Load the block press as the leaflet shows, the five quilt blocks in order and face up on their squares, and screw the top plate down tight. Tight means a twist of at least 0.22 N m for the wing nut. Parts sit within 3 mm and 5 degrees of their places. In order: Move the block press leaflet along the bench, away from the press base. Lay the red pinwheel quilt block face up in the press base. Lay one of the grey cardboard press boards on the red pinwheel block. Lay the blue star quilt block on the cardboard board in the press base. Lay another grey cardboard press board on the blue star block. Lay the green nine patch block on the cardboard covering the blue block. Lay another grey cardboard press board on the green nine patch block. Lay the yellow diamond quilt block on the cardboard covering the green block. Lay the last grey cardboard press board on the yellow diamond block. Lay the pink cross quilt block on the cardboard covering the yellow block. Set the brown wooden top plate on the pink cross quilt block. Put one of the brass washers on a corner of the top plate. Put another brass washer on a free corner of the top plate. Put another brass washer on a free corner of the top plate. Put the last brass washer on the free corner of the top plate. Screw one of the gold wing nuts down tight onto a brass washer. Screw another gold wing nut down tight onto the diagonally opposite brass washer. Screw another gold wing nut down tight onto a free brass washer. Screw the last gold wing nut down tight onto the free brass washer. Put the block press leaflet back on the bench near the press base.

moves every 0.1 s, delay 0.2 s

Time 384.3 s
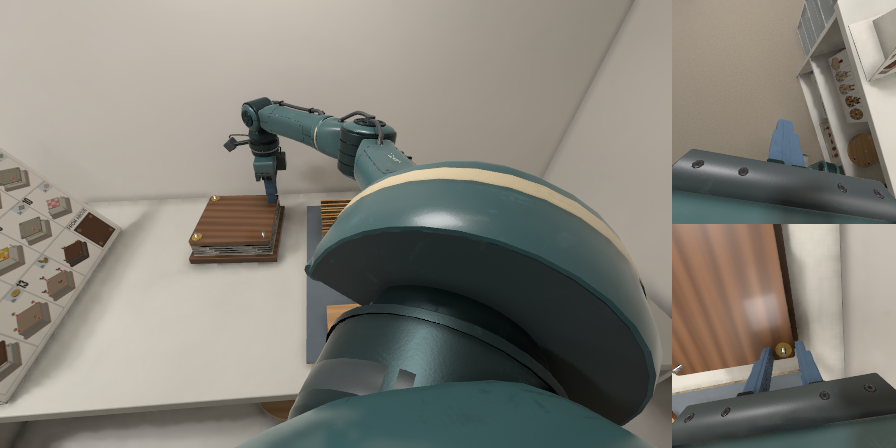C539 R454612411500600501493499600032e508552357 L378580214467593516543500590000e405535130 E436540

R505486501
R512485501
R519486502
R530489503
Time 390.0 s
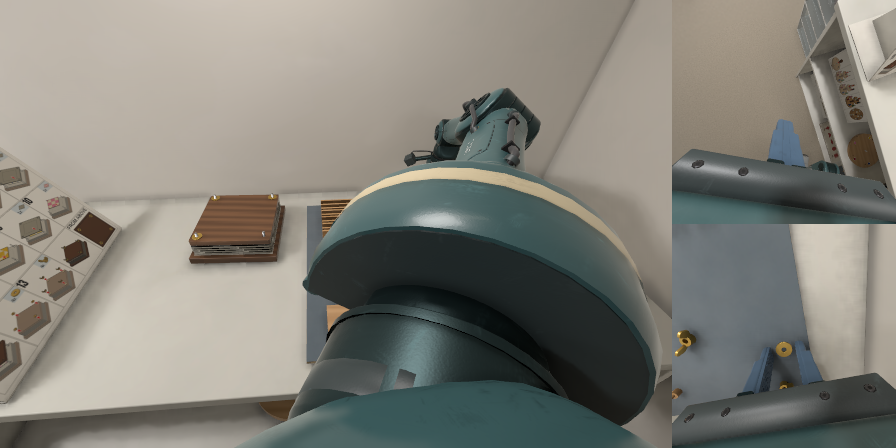C539 R564626418501600501493499600032e553540349 L379580214467593516543500590000e405535131 E436540

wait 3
R500501500
R500501500501500500493
hold
R500501500
R500501500499500500493
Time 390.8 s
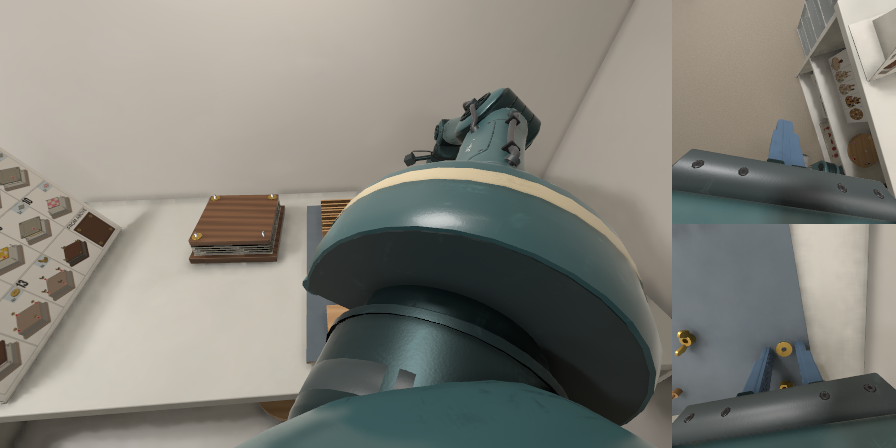C539 R564626418501600501493499600030e553540349 L379580214467593516543500590000e405535130 E436540

hold
R500501500500500500493
hold
R500501500500500500493
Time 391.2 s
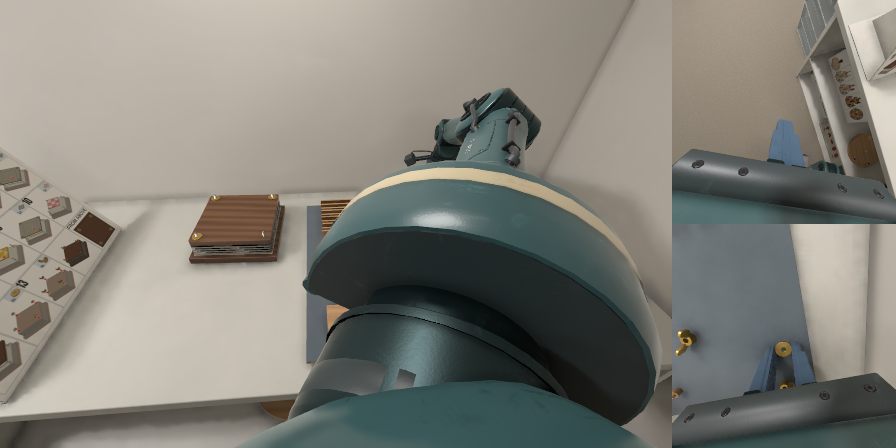C539 R564625418501600501494499600022e553540349 L379580214467593516543500590000e405535130 E436540

R500501500500500500504
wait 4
R500499500
R500496500
R499490499
R496484498
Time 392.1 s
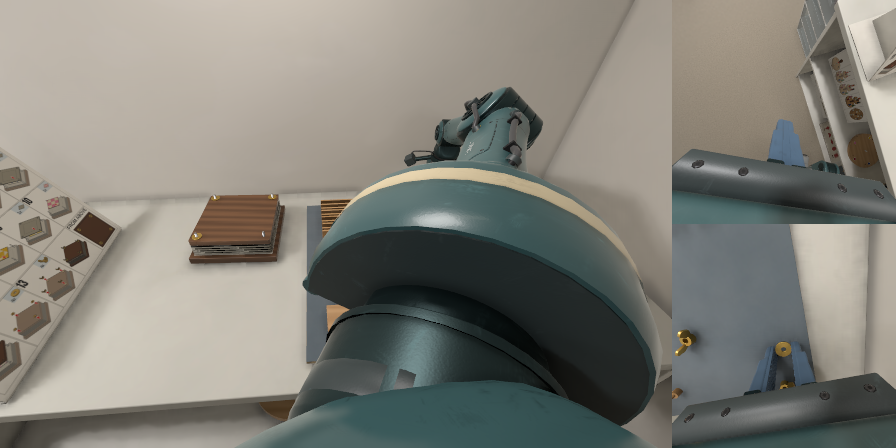C539 R564625418500600501494499600021e553540349 L379580214467593516543500590000e405535130 E436540

R492478497
R487474495
R479476492
R472480489
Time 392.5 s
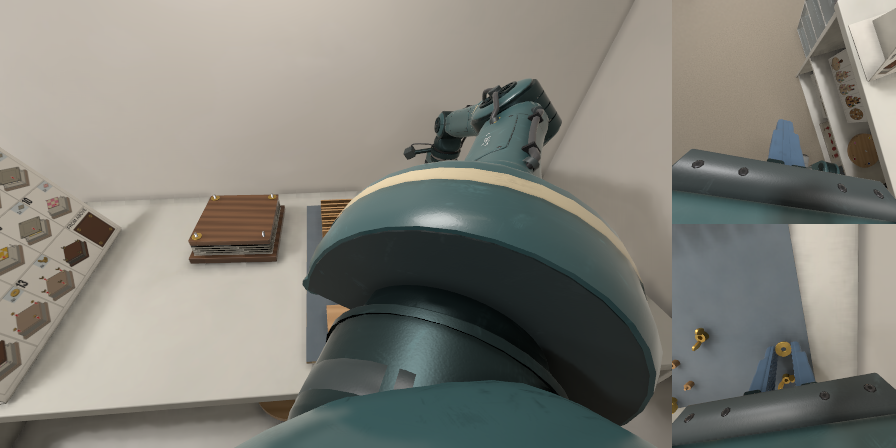C539 R562619417500600501494499600021e557536346 L378580214466593516543500590000e405535130 E436540

R464486486
R459490483
R454491480
R453491480
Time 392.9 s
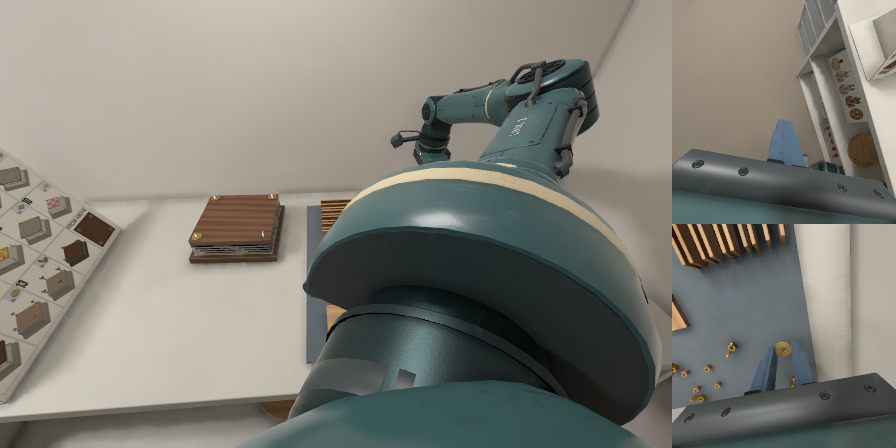C539 R551610413501600502494499600021e563529342 L378580214466593516543500590000e405535130 E436540

R455492481
R457494481
R456494482
R455495482
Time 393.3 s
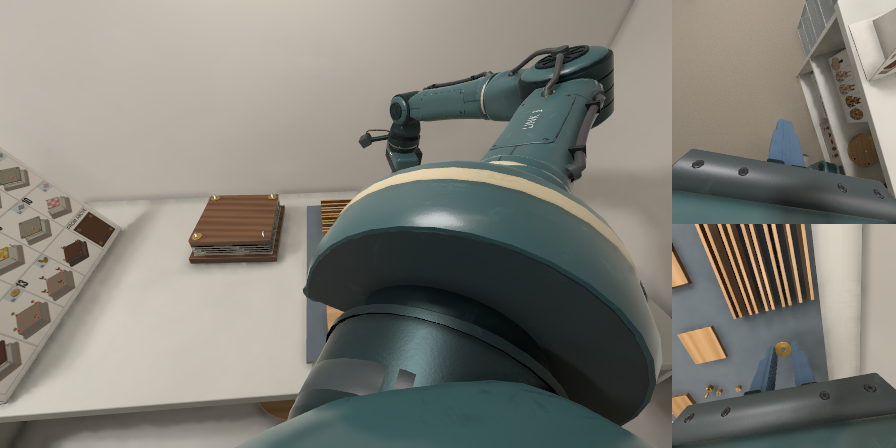C539 R531606404501600501494499600021e564526340 L379580214466593516543500590000e405535130 E436540

R456497482
R457499481
R457501481
R456502481
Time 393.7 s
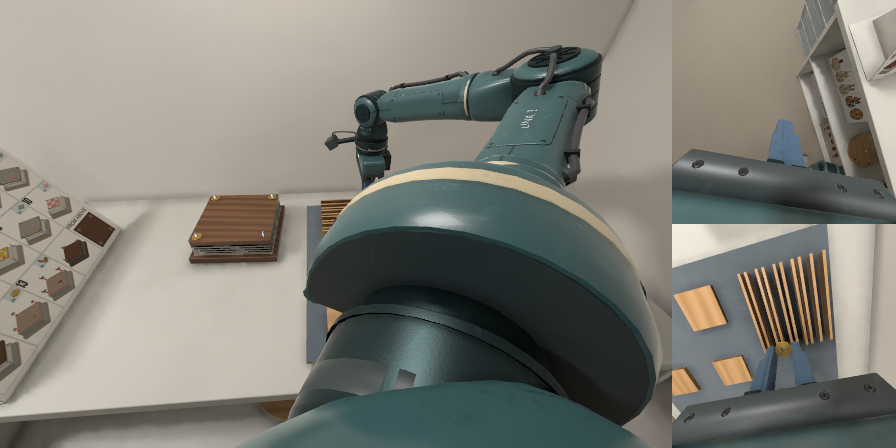C539 R512604396501600501494499600021e562527343 L379580214466593516543500590000e405535130 E436540

R456503482
R458502483
R456501481
R455501480
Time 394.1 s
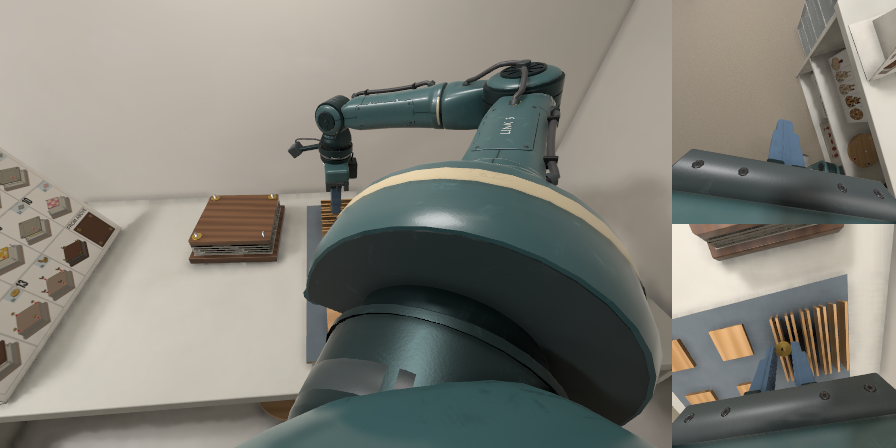C539 R493605388501600501494499600021e555532347 L379580214466593516543500590000e405535130 E436540

R458502481
R463503483
R469504486
R475504490
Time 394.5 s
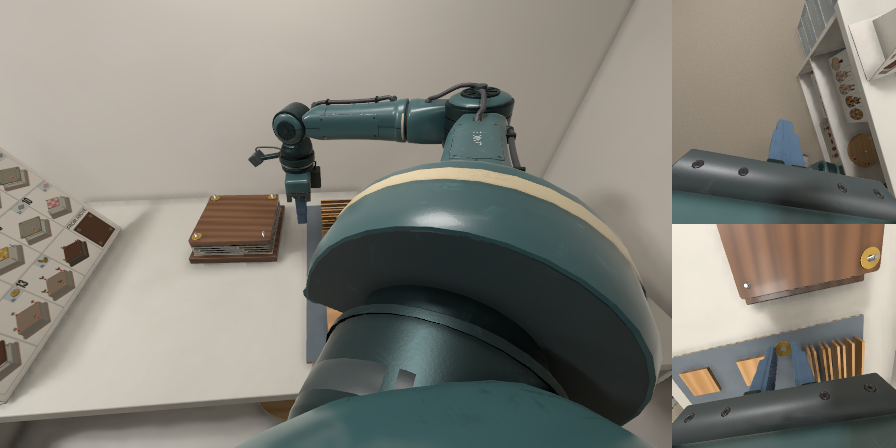C539 R475605380501600501494499600021e545540353 L379580214467593516543500590000e405535130 E436540

R481504493
R485503494
R491502496
R495501498
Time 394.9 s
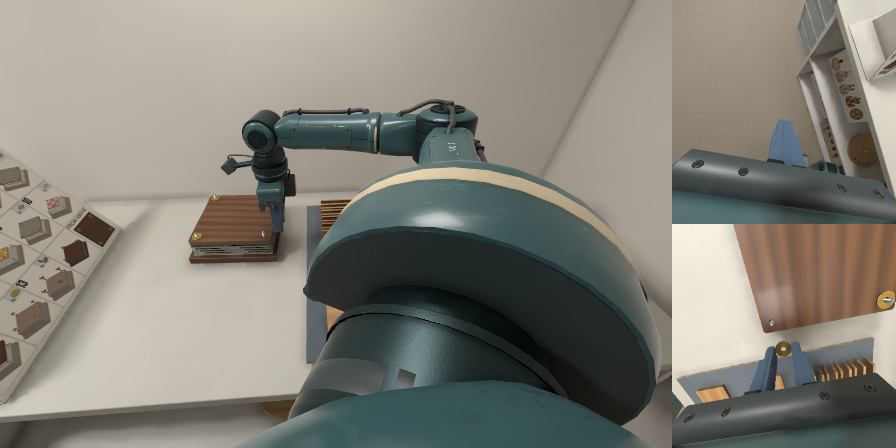C539 R463607375501600501494499600021e536547355 L379580214467593516543500590000e405535130 E436540

hold
hold
hold
R498500500
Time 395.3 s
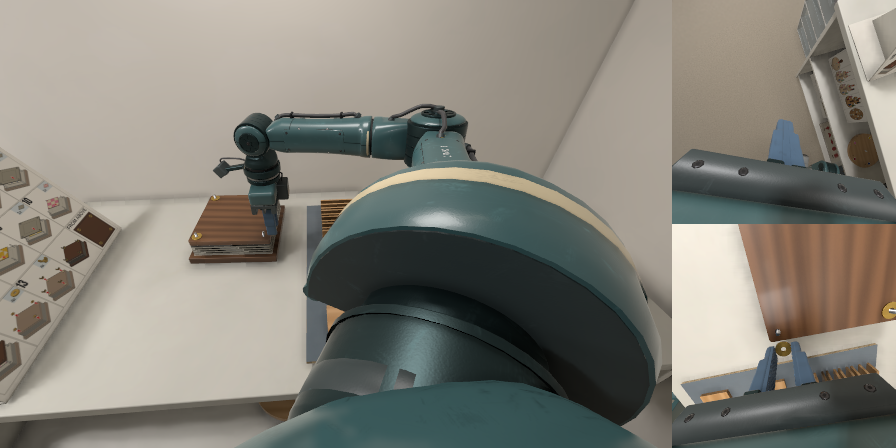C539 R460608374500600501494499600021e534548356 L379580214467593516543500590000e405535130 E436540

R495500500
R491500499
R490500498
R491501498
R492502498e493500501
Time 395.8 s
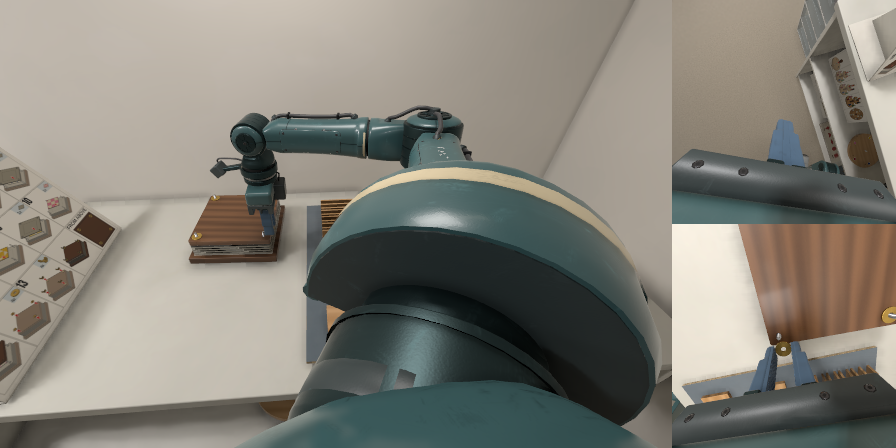C539 R458608374500600501494499600021e532549356 L379580214467593516543500590000e405535130 E436540

hold
R498501499
hold
hold
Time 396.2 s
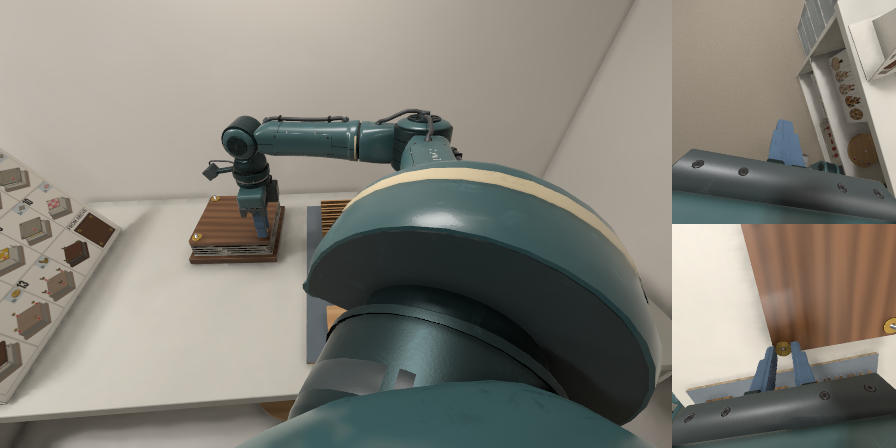C539 R455609373500600501494499600021e529550356 L378580214467593516543500590000e405536130 E436540

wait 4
R501501501
hold
R500502500
R500502500
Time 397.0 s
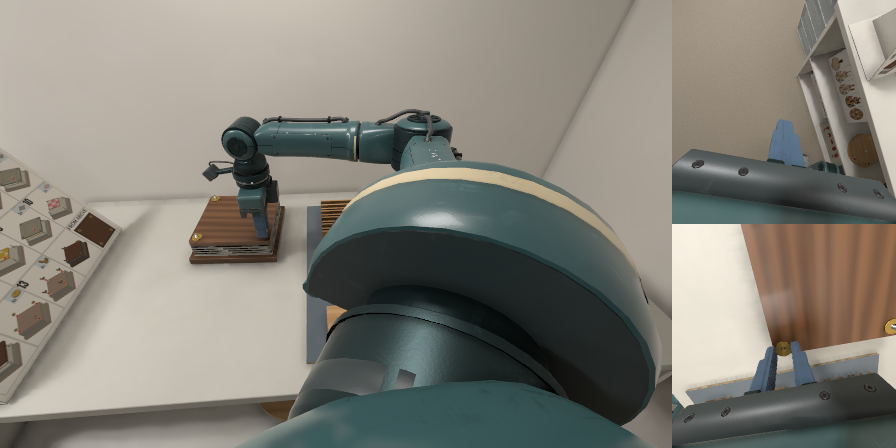C539 R455609373500600501494499600021e529550356 L379580214467593516543500590000e405536130 E436540

R500503500
R500504500
R500505500
R499500500
R499496500
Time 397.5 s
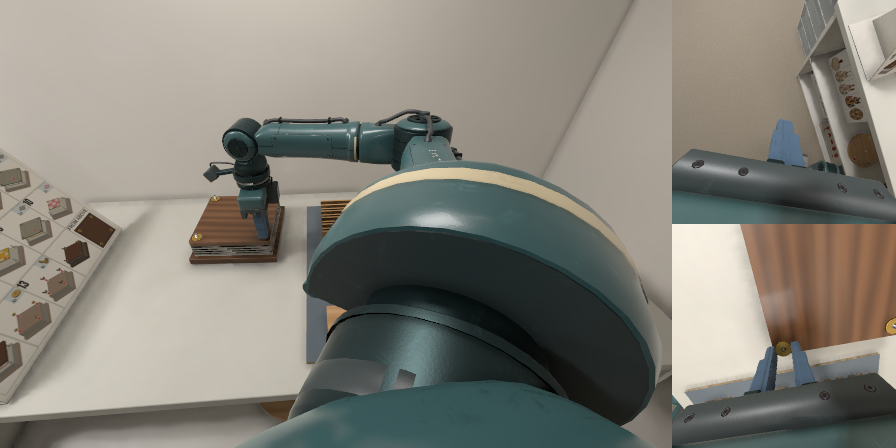C539 R455610373500600501494499600021e529550356 L378580214466593516543500590000e405536130 E436540

hold
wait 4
R500501501
R499503501
R499504500
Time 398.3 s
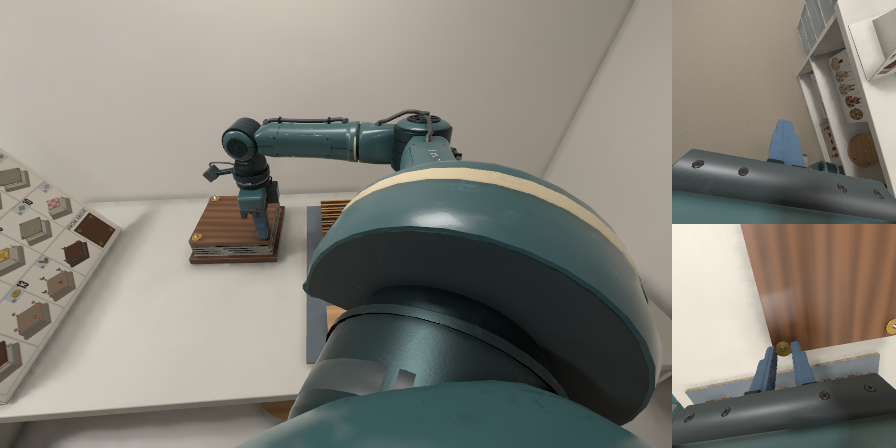C539 R455609373501600501494499600021e529550356 L378580214466593516543500590000e405536130 E436540

R499504500
hold
hold
R499502500
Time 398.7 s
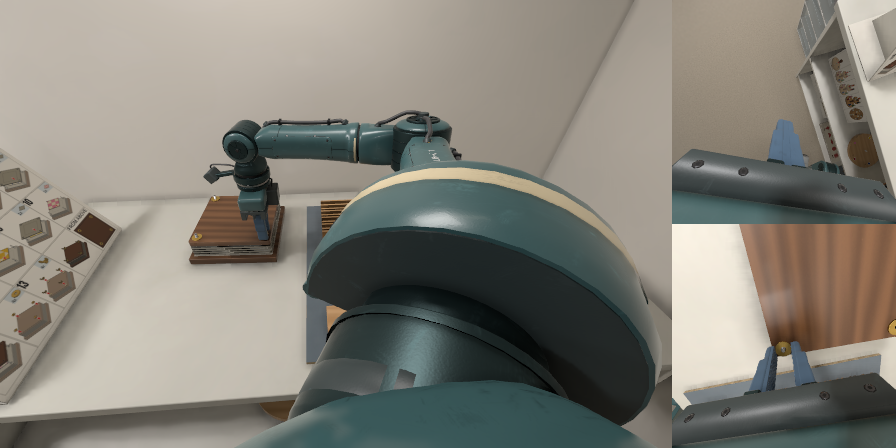C539 R455611373501600501494499600021e529551356 L378580214466593516543500590000e405536130 E436540

R499503500
hold
R499502500
R499502500
R499503500
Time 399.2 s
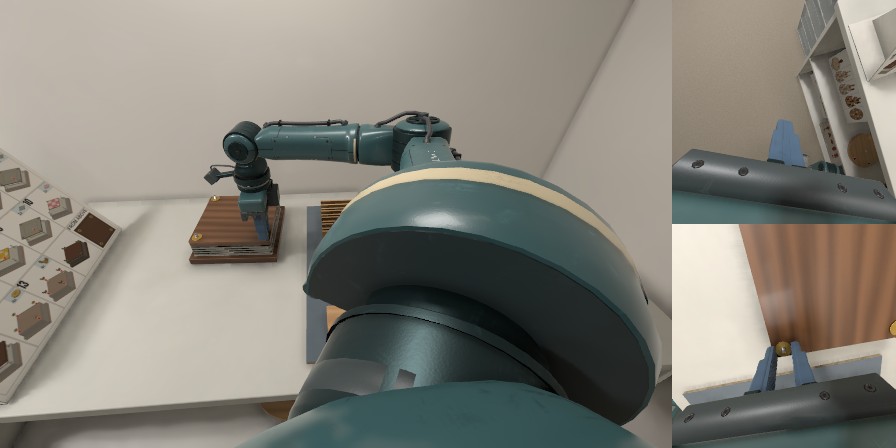C539 R455611373501600501494499600021e529551356 L378580214466593516543500590000e405536130 E436540

hold
R499502500
R499502500
R499503500
hold
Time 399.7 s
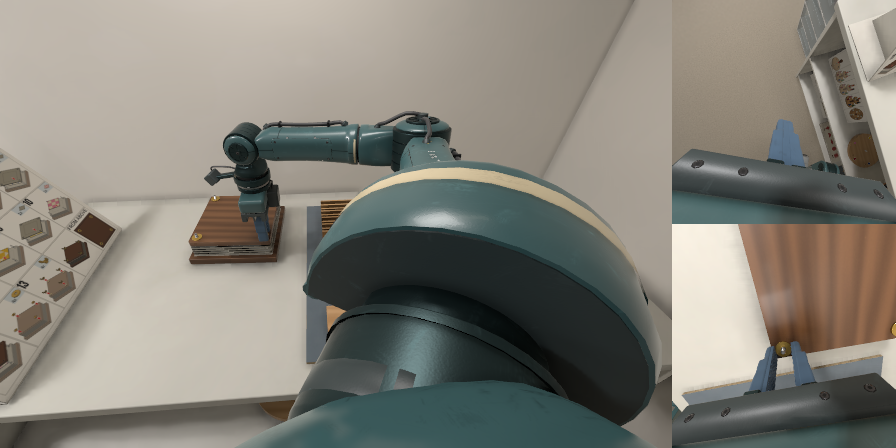C539 R455612373501600501494499600021e529551356 L378580214466593516543500590000e405536130 E436540

R499502500
R499503500
hold
hold
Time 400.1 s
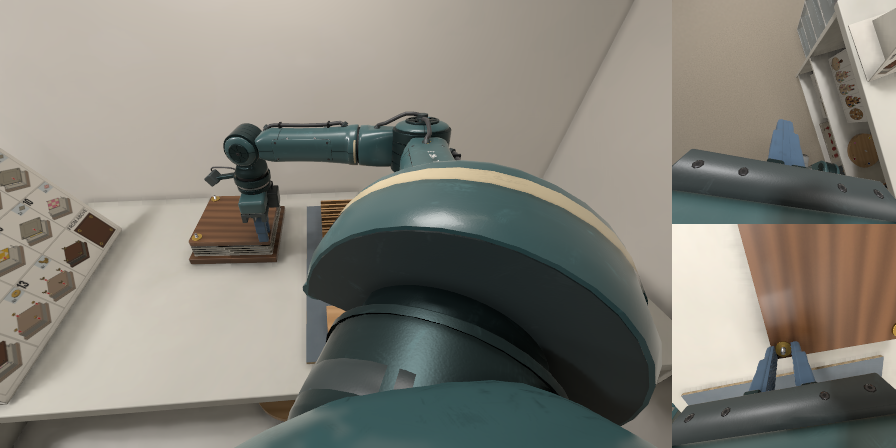C539 R455612373501600501494499600021e529551356 L378580214466593516543500590000e405536130 E436540

hold
R500504500
R500503500500499500500
hold
R501503500
hold
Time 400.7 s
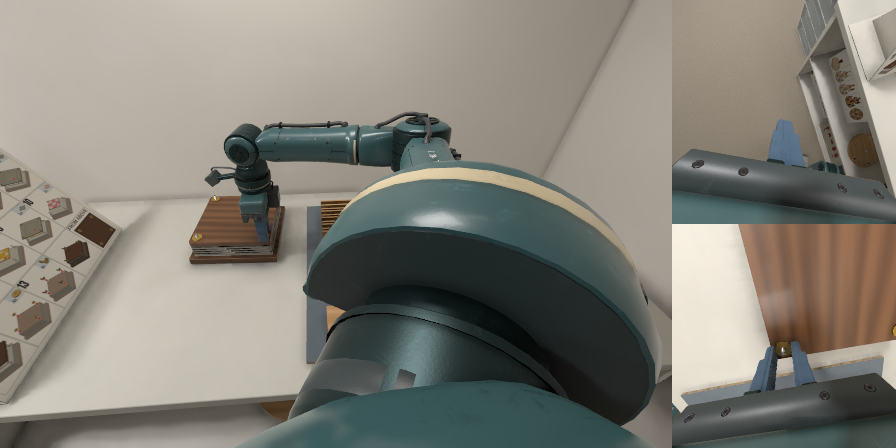C539 R455612373500600501493499600021e529551356 L378580214466593516543500590000e405536130 E436540

R500504500
R500504499
hold
R500503501
hold
R501503500
R501504501
hold
R502503500
hold
R502504499
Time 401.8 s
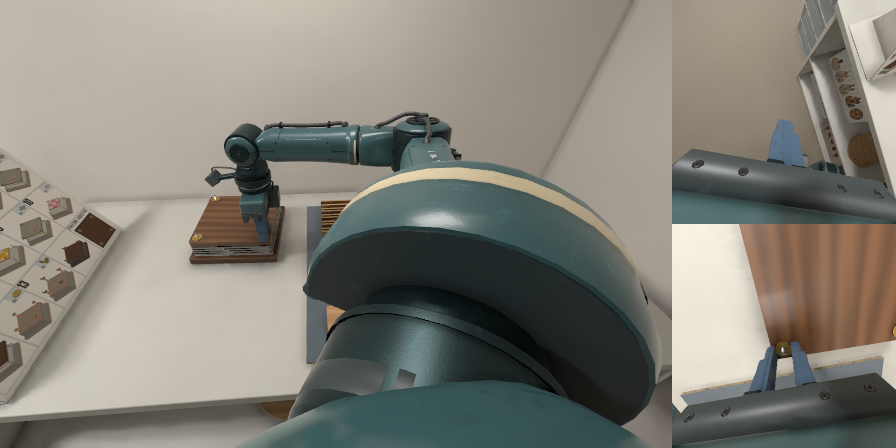C539 R455612374500600501493499600021e529551356 L378580214466593516543500590000e405536131 E436540

hold
R501504498
hold
R500504498
R499504498
hold
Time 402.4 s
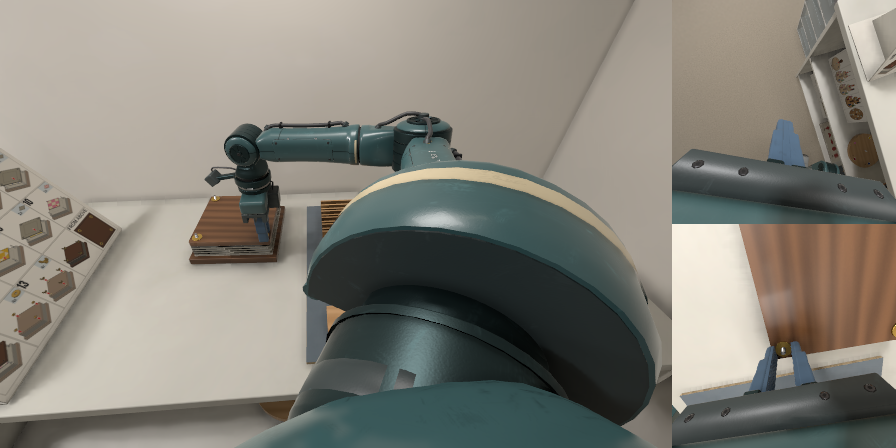C539 R455612373500600502493498600021e530551356 L378580214466593516543500590000e405536130 E436540

R499503499
R498503499
R498503500
hold
R498503501
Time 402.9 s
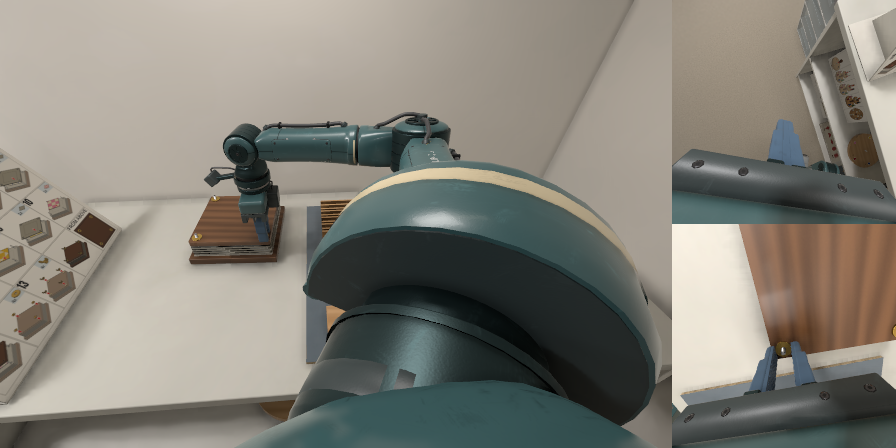C539 R455612373501600501493499600021e529551356 L378580214466593516543500590000e405536130 E436540

R498503502
R499503502
R500503502
hold
R501503501500501500500
R502503500
R502503499
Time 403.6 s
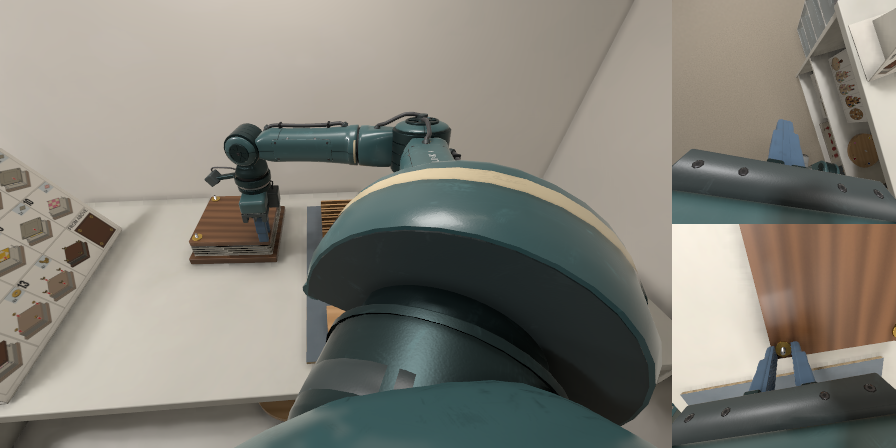C539 R455612374500600501493499600021e529551356 L378580214466593516543500590000e405536131 E436540

R502504499
R502504498
hold
R503504499
R503504498
R503504497
R504504496
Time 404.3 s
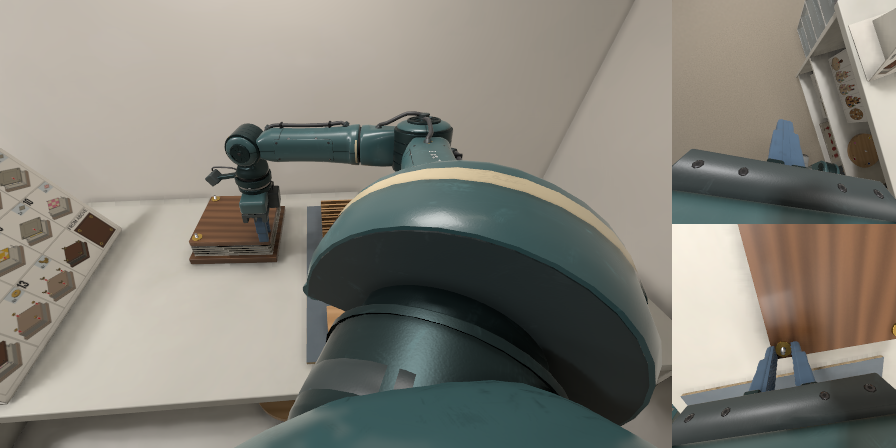C539 R456612373500600501494499600021e530551356 L379580214467593516543500590000e405536130 E436540

hold
R502504496
R501504495
R500500500500500500500
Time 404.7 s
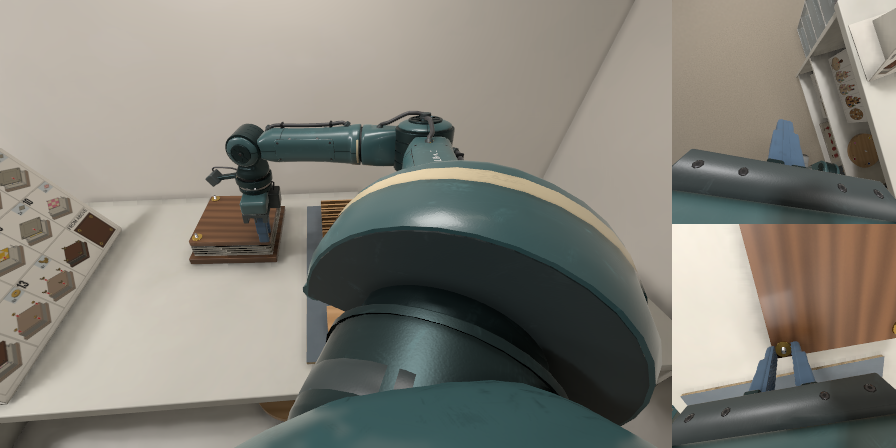C539 R456612373500600502494498600021e530551356 L379580214467593516543500590000e405536130 E436540

hold
hold
hold
hold
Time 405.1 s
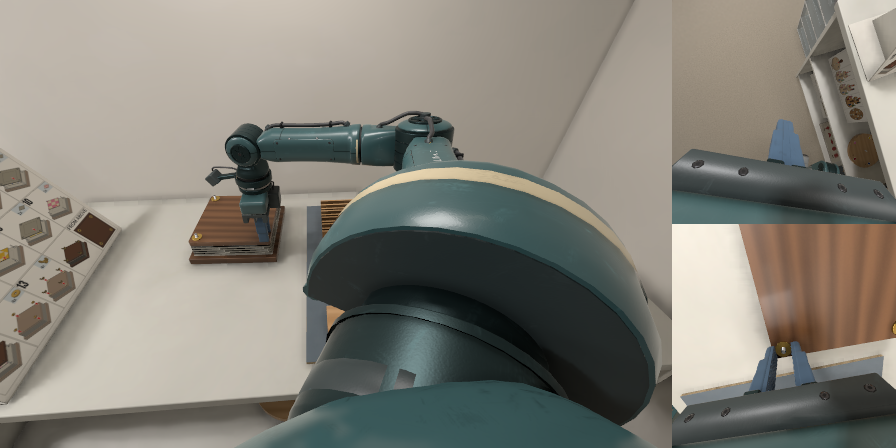C539 R456612373500600502494498600021e530551356 L379580214467593516543500590000e405536130 E436540

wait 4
R500500500500500500515
R500500500500500500509
hold
hold
hold
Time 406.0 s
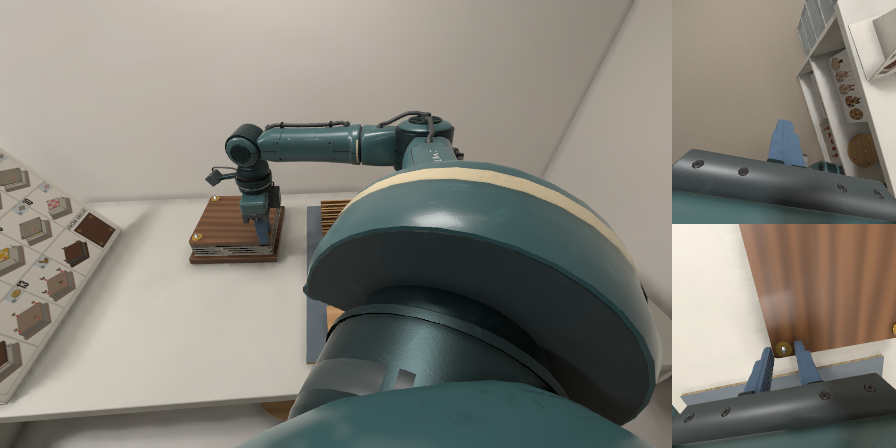C539 R456612373500600502494498600033e530551356 L379580214467593516543500590000e405536130 E436540

hold
R500497500
R501493500
R503487501500500500503
R506484502500500500503
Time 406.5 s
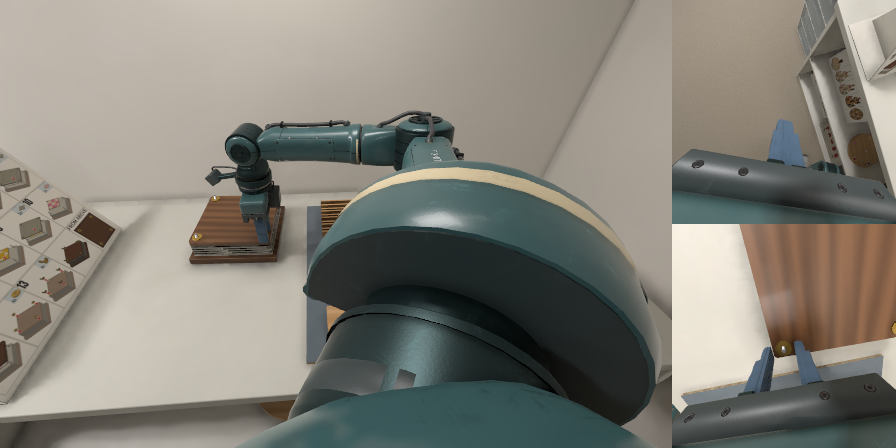C539 R456611373500600502494498600030e530551356 L379580214467593516543500590000e405536130 E436540

R513484505500500500495
R521487508500501500500
R530490511500503500500
R537494513500506500500
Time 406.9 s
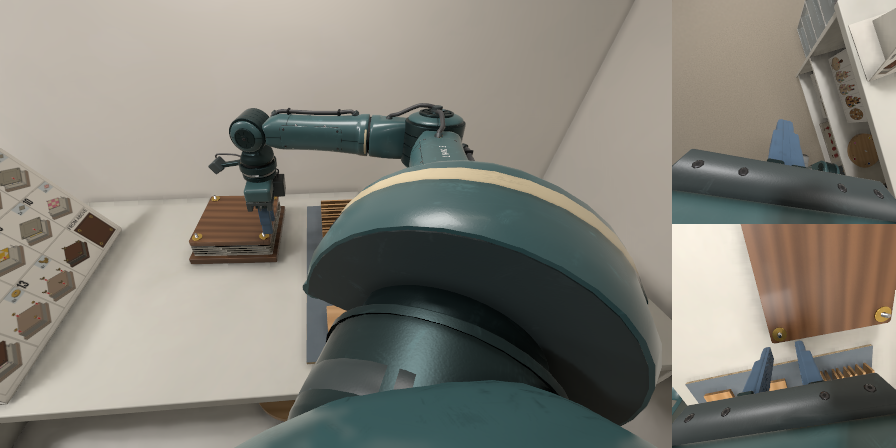C539 R460605374500600502494498600028e533548356 L379580214467593516543500590000e405536130 E436540

R542497514500510500500
R544499514499513500500
R545501514499515500500
R545502515500516499500
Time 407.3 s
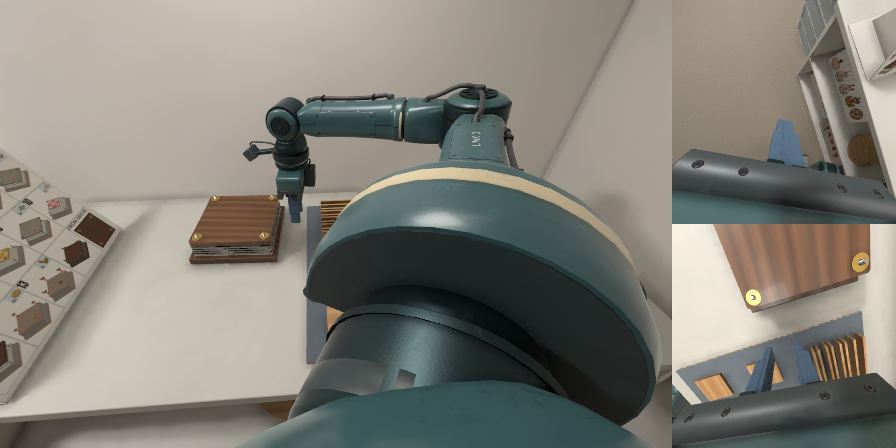C539 R476602380500600502505498600028e546540353 L378580214467593516543500590000e405536130 E436540

R545502515500517499500
R544502515500517500500
R544501515500516500500
R543501514500515500500e516489487
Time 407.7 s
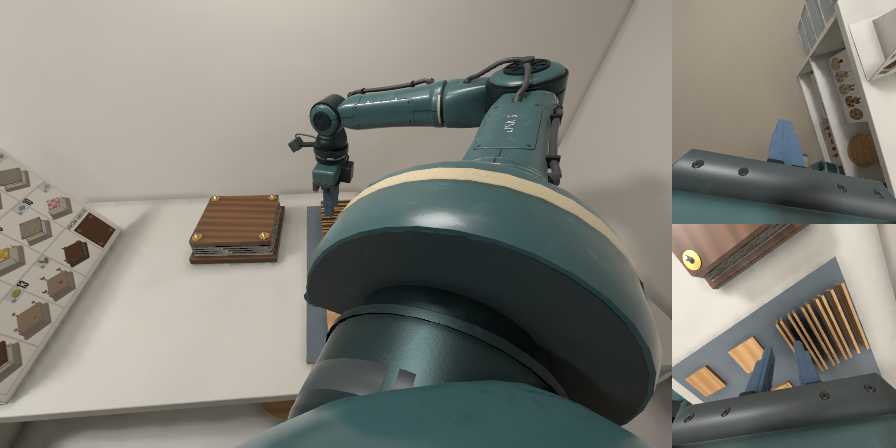C539 R496603387501600501529498596028e557530346 L379580214467593516543500590000e405536130 E436540

R542501515500515500500
R542501516500516500500
R544501515499516499500
R545500514500516499500
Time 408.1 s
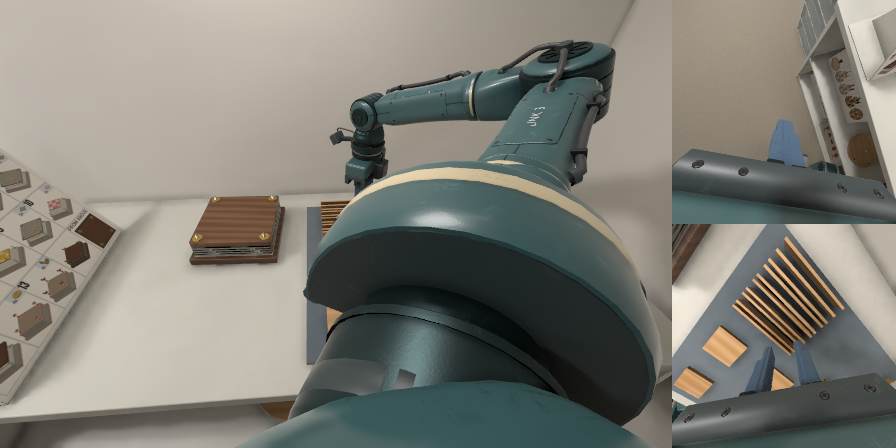C539 R515604393500600501551499586028e564525341 L378581214467593516543500590000e405536130 E436540

R545500514500516500500
R545500514500517500500
R543501515500516500500
R541501515500516500500
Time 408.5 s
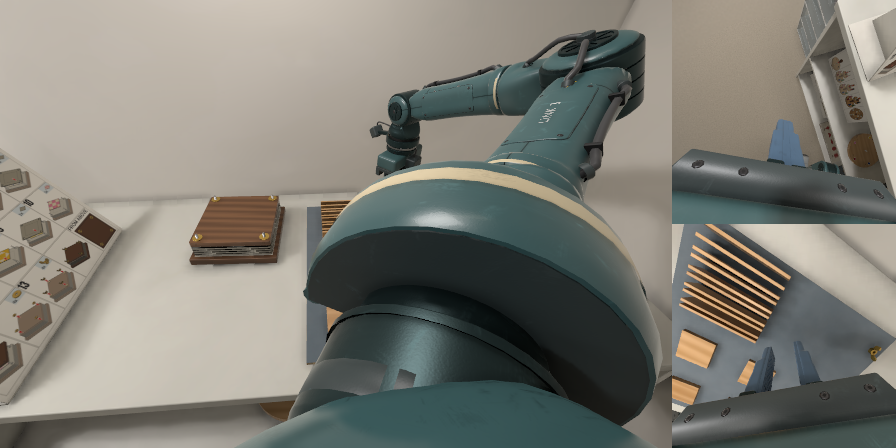C539 R534604399501600500570499571028e567522337 L379581214467593516543500590000e405536130 E436540

R540502515500514500500
R540505515500511499500
R538508515500507499500
R536509514500504500500
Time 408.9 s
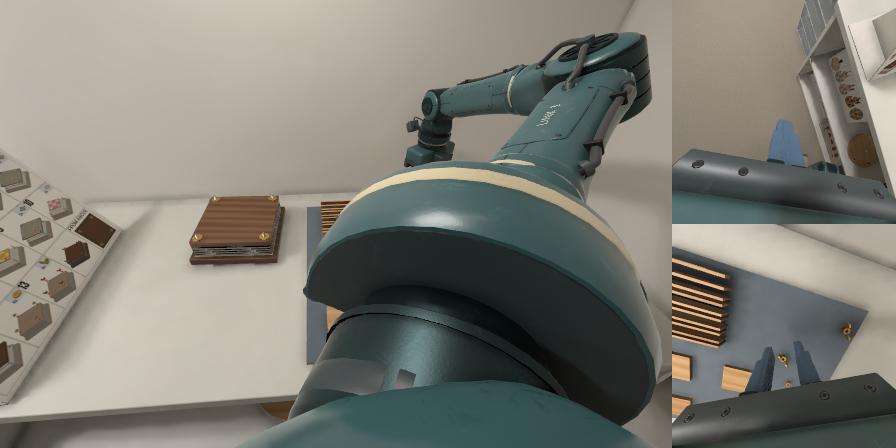C539 R553605406501600500584500554028e568522336 L379581214467593516543500590000e405536130 E436540

R533510512500502500500
R528510509
R520509507
R513506505
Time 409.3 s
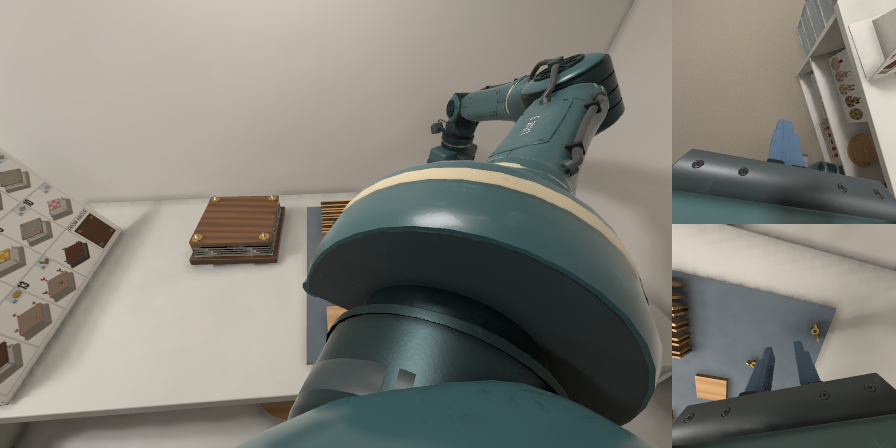C539 R568609411501600499587500549028e566528339 L378581214467593516543500590000e405536130 E436540

R507503502
hold
hold
hold
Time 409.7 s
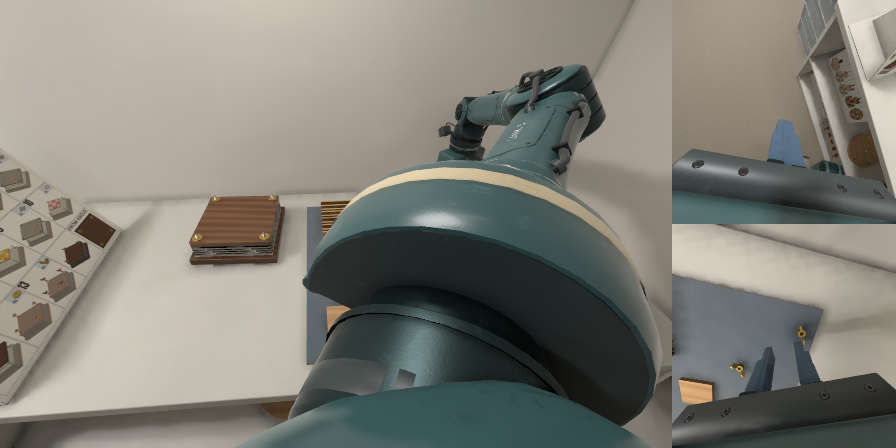C539 R573611413501600499587499549028e564531341 L378581214467593516543500590000e405536130 E436540

B497498501
B489492504
B481486508
B479484509
B485489506
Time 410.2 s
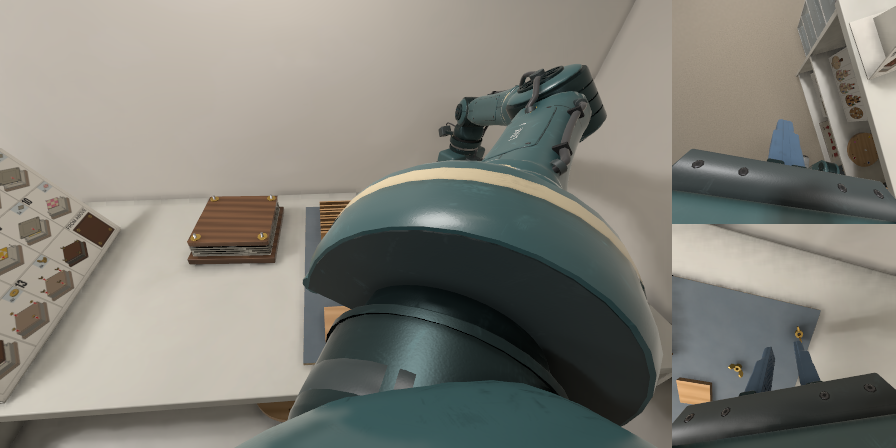C539 R573611413501600500587499549028e564531341 L379581214467593516543500590000e404536131 E436540

hold
hold
hold
hold
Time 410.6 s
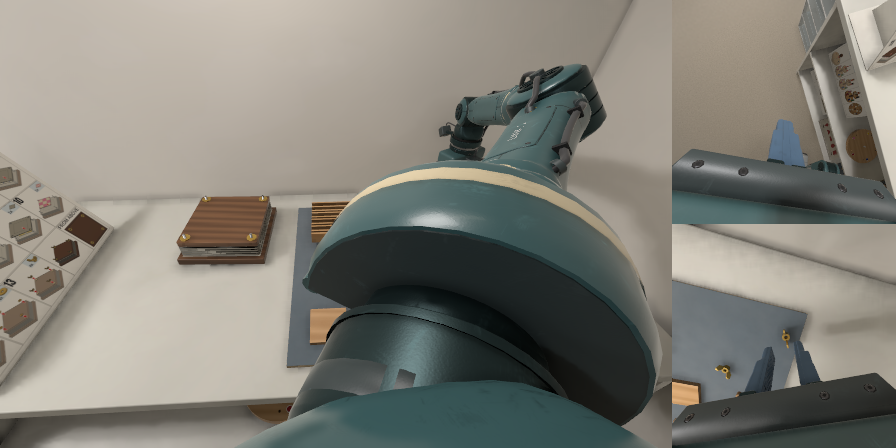C539 R573611413501600500587499549028e564531341 L378581214466593516543500590000e405536130 E436540

hold
hold
R500503500
R501508499
R503514499500501500500
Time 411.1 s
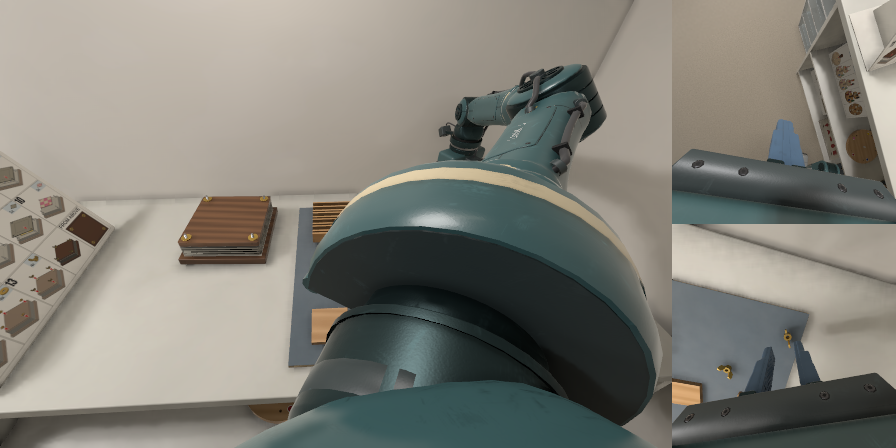C539 R573611413501600500587499549028e564531341 L379581214467593516543500590000e405536130 E436540

R504518498
R503519499500501500500
R502517500
R501516500
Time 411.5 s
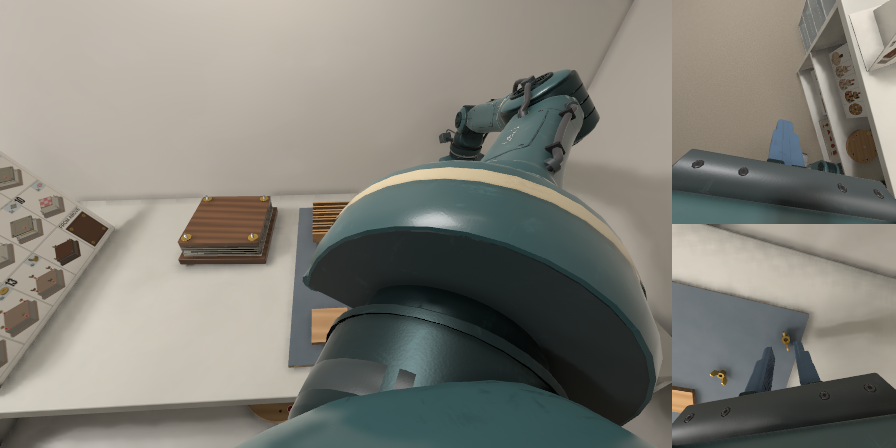C539 R574617412501600500588499548028e563533342 L379581214467593516543500590000e405536130 E436540

R500514500
R500510500
R500506500
hold
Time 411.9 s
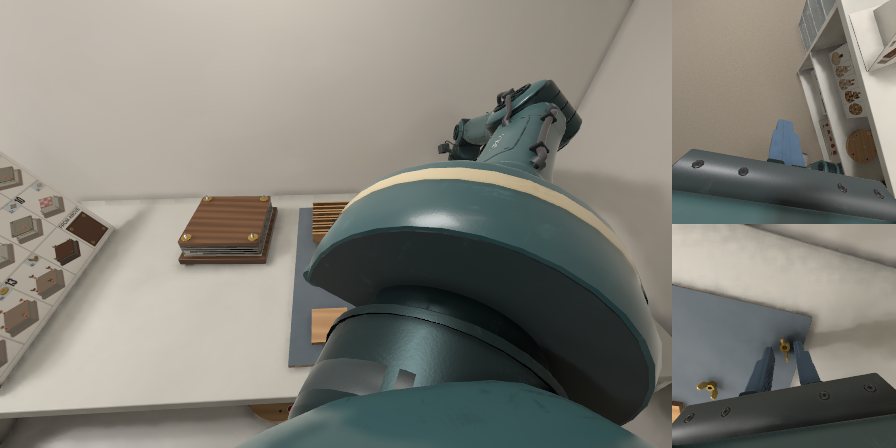C539 R574624412501600500588499548028e561537344 L379581214467593516543500590000e405536130 E436540

hold
hold
R501500500
R501501499
R501502499
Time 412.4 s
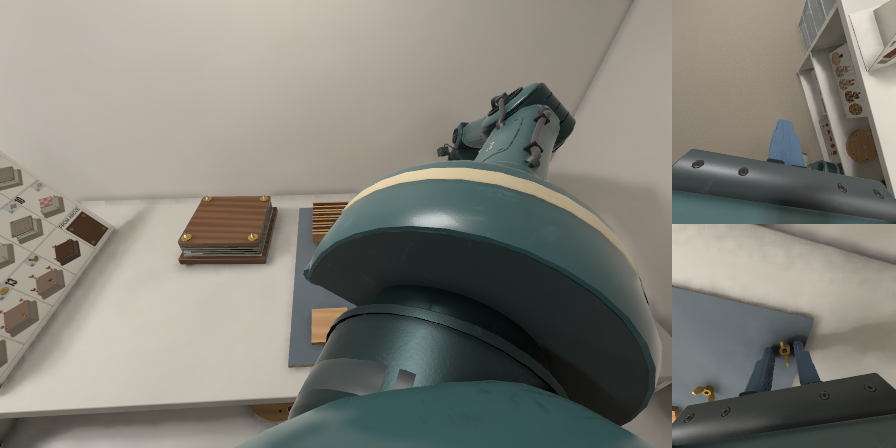C539 R574625412501600500588499548028e560537345 L379581214467593516543500590000e405536130 E436540

R501502500
hold
R499501500
R500502500
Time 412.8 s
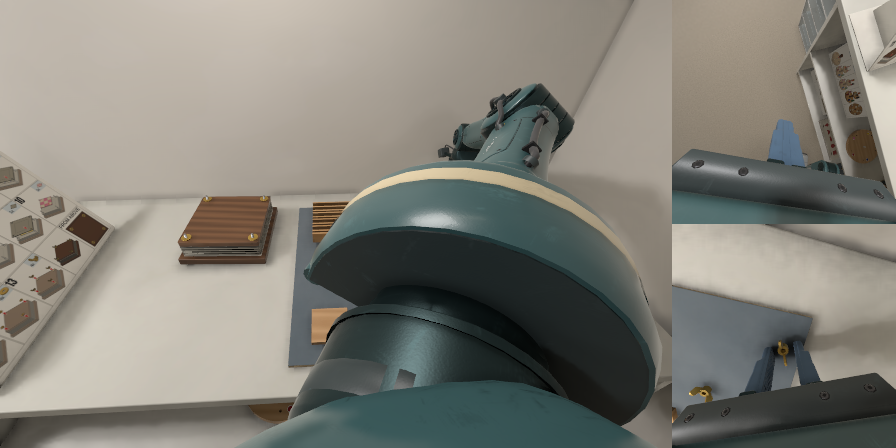C539 R575626412501600500588499548028e560538345 L379581214467593516543500590000e405536130 E436540

R500502500
R500502500
hold
R500500500
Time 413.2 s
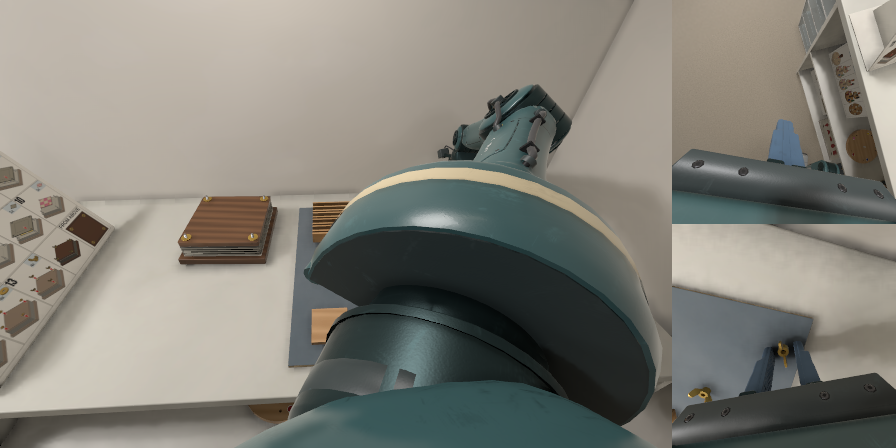C539 R575627412501600500588499548028e559538345 L379581214467593516543500590000e405536130 E436540

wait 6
R499500501
hold
hold
R500500500501500500493
hold
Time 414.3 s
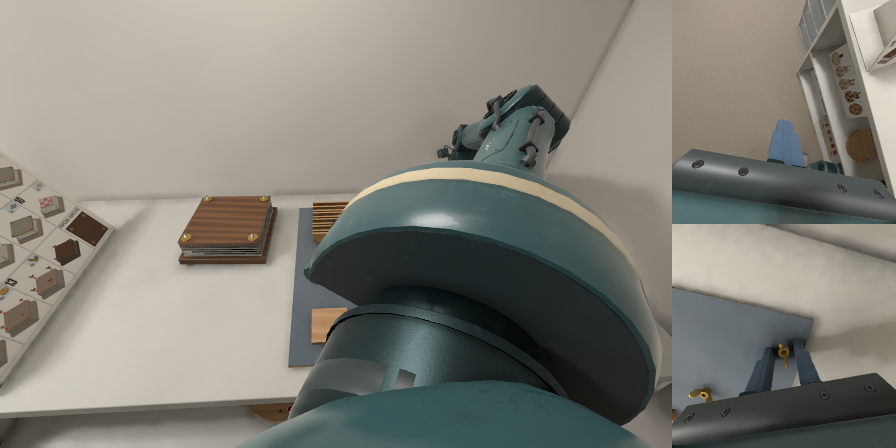C539 R575627412501600500588499548028e559538346 L379581214467593516543500590000e405536130 E436540

hold
R500500500500500500493
hold
R500500500499500500495
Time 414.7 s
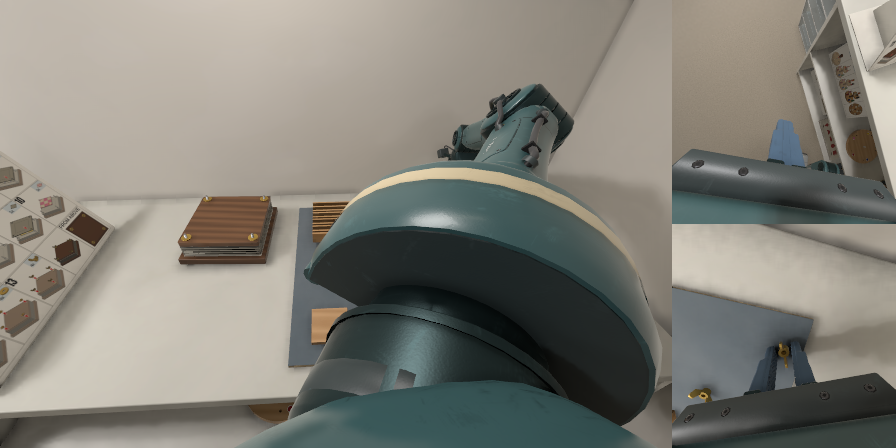C539 R575626412501600500588499548021e560538345 L379581214467593516543500590000e405536130 E436540

hold
R499500500500500500495
hold
hold
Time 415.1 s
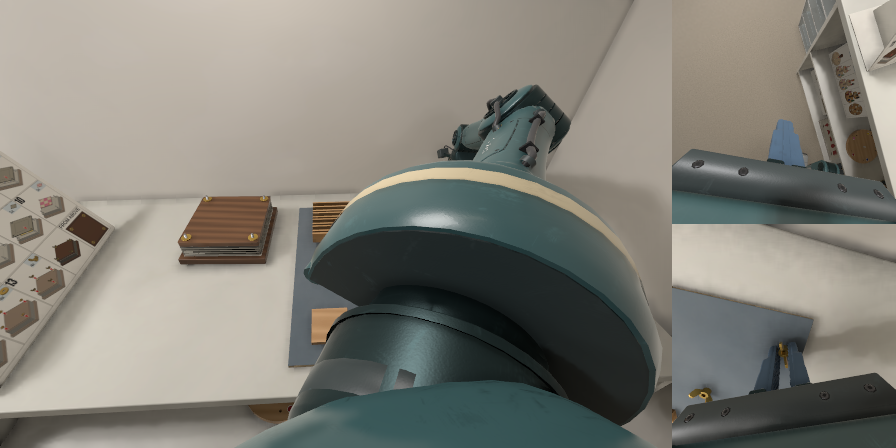C539 R575626412501600500588499548013e559538346 L379581214467593516543500590000e405536130 E436540

R500497500
R500494500
R500489499
R499484499
